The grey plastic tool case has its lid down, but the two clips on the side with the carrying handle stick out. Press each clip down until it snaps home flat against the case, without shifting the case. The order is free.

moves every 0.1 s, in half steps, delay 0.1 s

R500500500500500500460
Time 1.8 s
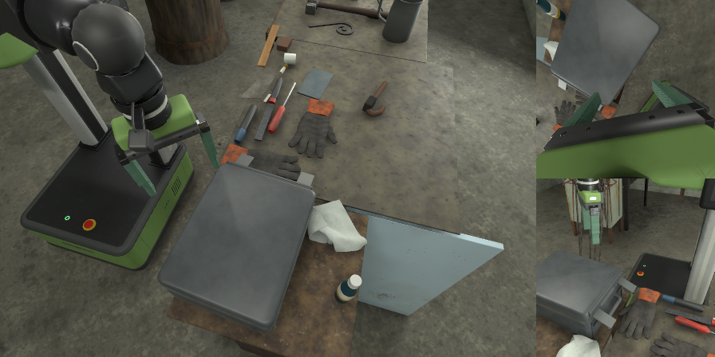C557 R462619326509600497411507456110e435553342

R500500500496502502460
R502500500488506505460
R506496503477512508460
R510492505469516511460
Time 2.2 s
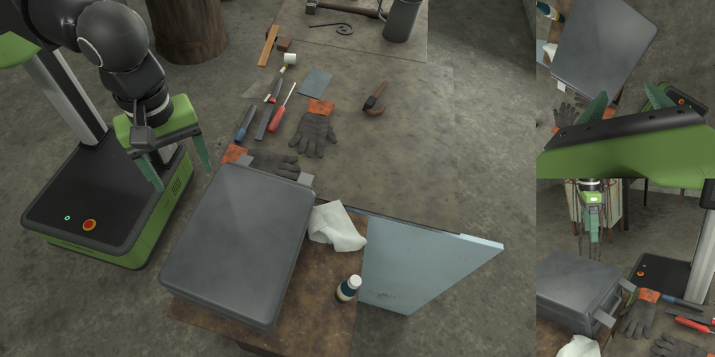C557 R462619326508599493410504457072e435553343

R513484507463518511460
R517478510459518509460
R523472514456518502464
R527464518456518498500
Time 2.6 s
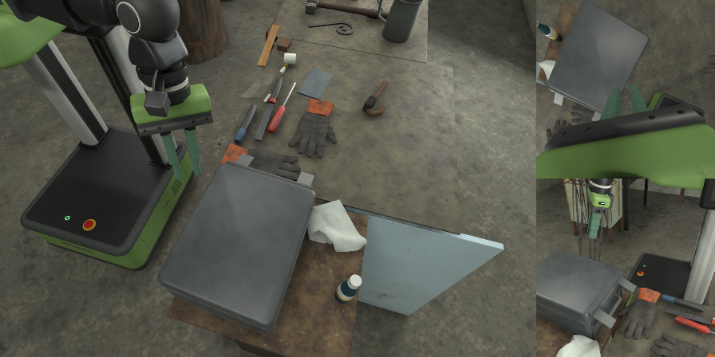C557 R464617327500596472406491467014e441553355

R532460525456518494500
R535454531457518490500
R541450540459518486500
R542446550460516480500
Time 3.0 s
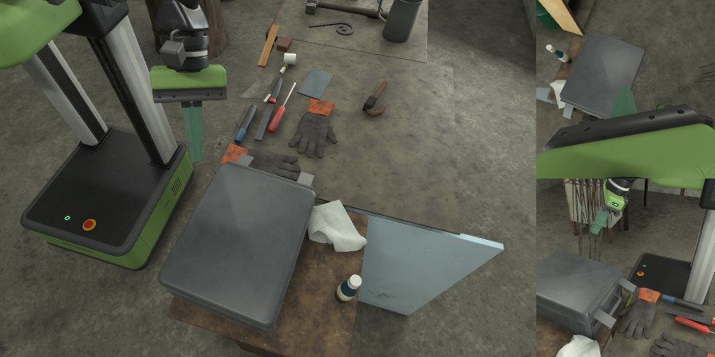C557 R469611331499586449403487480000e446553371

R545444558462514477500
R546442568462512473500
R549444579467510469500
R550446591471510465500
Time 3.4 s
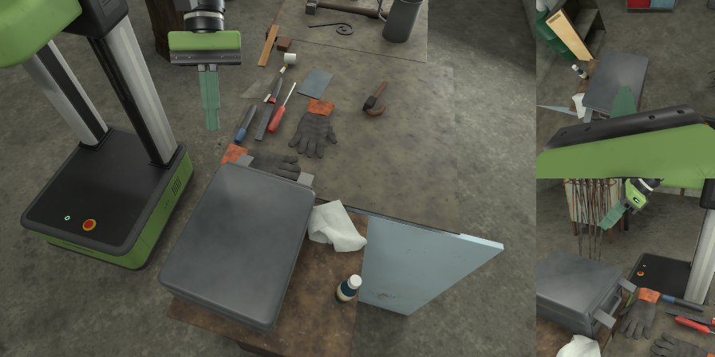C557 R477601341505573432401497490000e449552389

R546452598477508464500
R542458600481506464500
R532470589489504469500
R524480572494502475500
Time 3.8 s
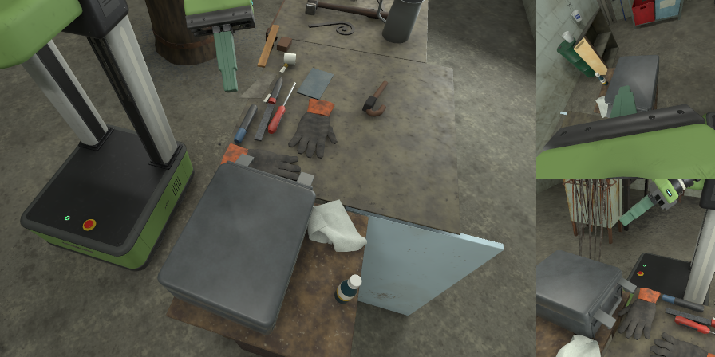C557 R484594357515561422401516494000e449552407

R514490549497500484500
R508496527
R503500510500500496500
hold
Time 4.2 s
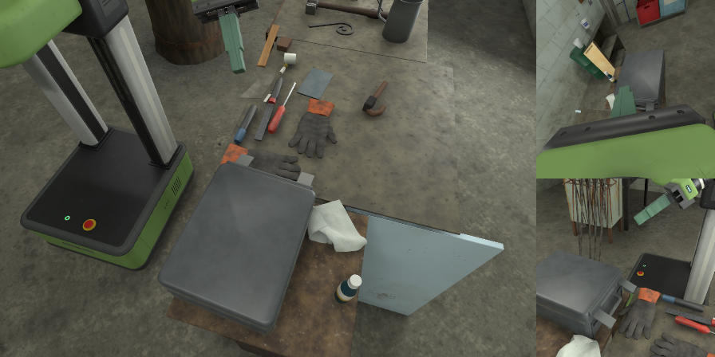C557 R487592365520559421403525494000e448552417

hold
hold
hold
R500506500e498508502
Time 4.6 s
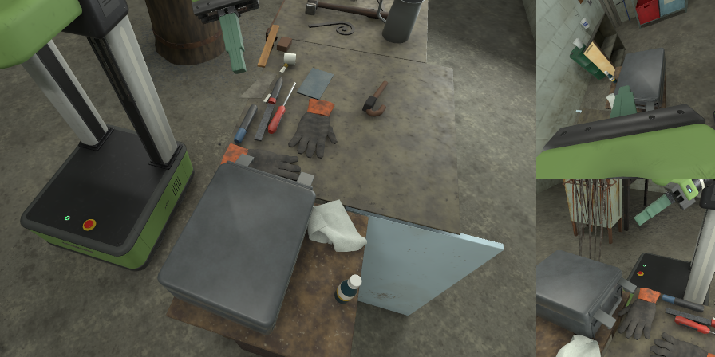C557 R487592365520559422403525494000e448552417

R500516500e498518502
R500528500e498530502
R500542500e498542500
R500554500e498550498
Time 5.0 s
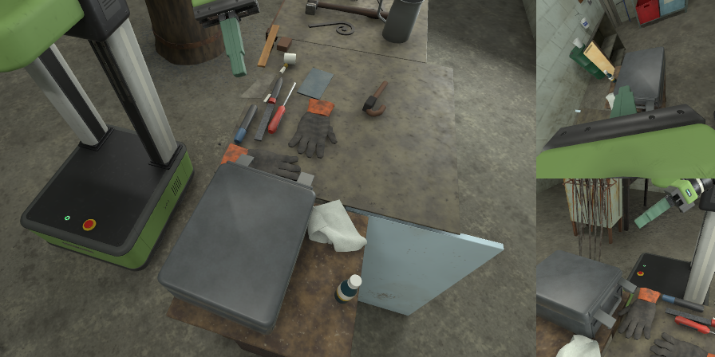C557 R487595365520559421403525494000e448555417

R500566500e498556496
R500572500e499558494
R498568498e498558496
R498566498e498558498
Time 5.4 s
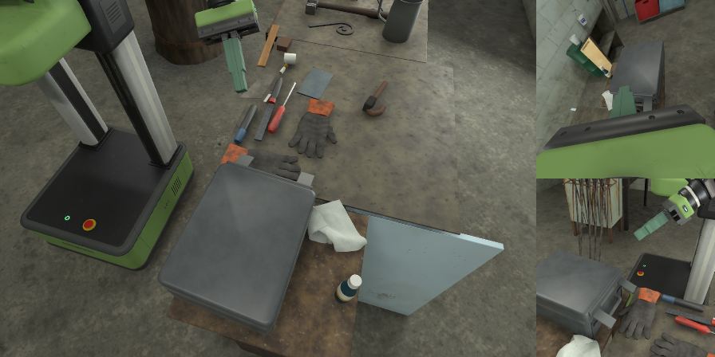C557 R487605365520560422403525495000e449564416

R500564500e498558498
R500566500e500558498
R500566500e500558498
R500564500e498558500
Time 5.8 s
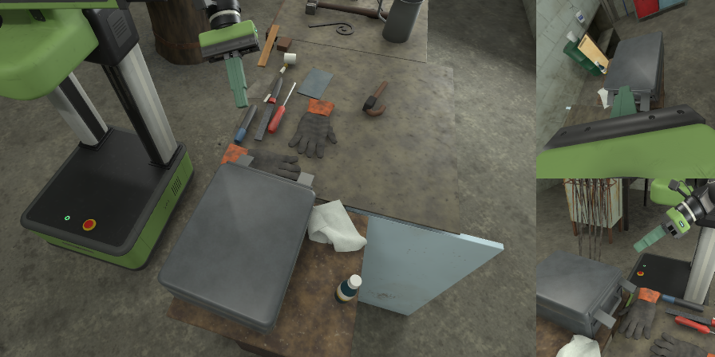C557 R487615365520560422403525495000e449574416

R500564500e498558500
R500562500e498558500
R500564500e498558500
R500562500e498558500
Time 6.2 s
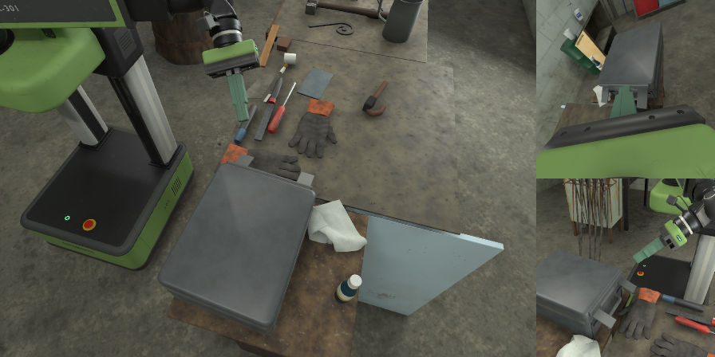C557 R487625365520560422403525495000e449584416

R500564500e498558500
R500564500e498558498
R500564500e498558498
R500564500e498558500
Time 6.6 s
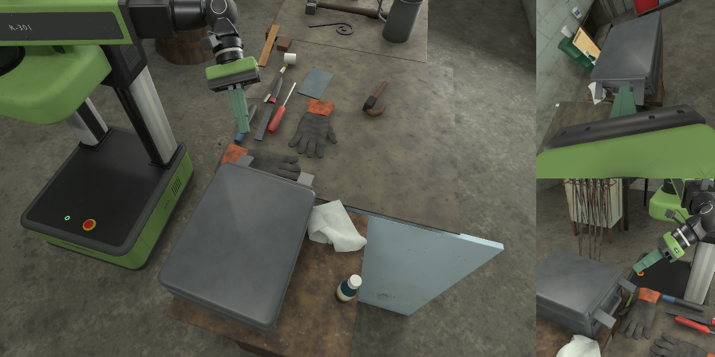C557 R487635365520560422403525495000e449594416

R500562500e498558500
R500556500e498558502
R498544500e496552504
R498530500e496536502
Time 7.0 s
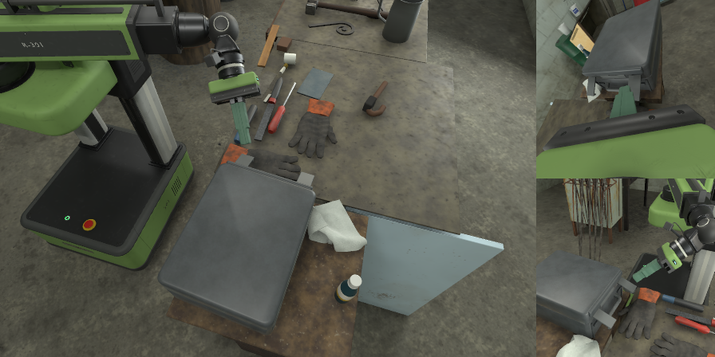C557 R487645365520559422403525494000e449604416

R498516498e498518500
R500506498
hold
hold
